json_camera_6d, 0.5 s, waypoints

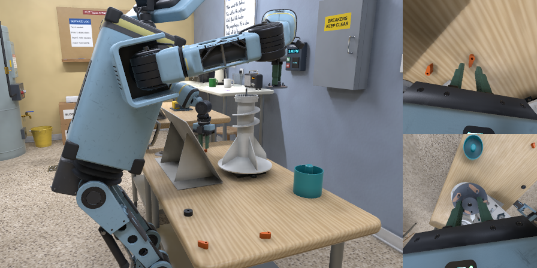R 286 -201 1178, 1 97 24, -45 21 -87, 33. L 14 64 1657, 1 97 24, 84 12 -52, 26. Base. Camera 494, -1 -97 -24
{"right": {"position": [0.286, -0.201, 1.178], "rotation": [0.891, 0.098, -0.442, -0.453, 0.215, -0.865], "gripper": 0.033}, "left": {"position": [0.014, 0.064, 1.657], "rotation": [0.538, -0.204, 0.818, 0.843, 0.119, -0.524], "gripper": 0.026}, "base": [0.000, 0.000, 0.000]}

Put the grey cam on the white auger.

{"right": {"position": [0.190, -0.224, 1.300], "rotation": [0.910, 0.088, -0.405, -0.414, 0.221, -0.883], "gripper": 0.000}, "left": {"position": [0.014, 0.064, 1.657], "rotation": [0.538, -0.203, 0.818, 0.843, 0.119, -0.525], "gripper": 0.026}, "base": [0.000, 0.000, 0.000]}
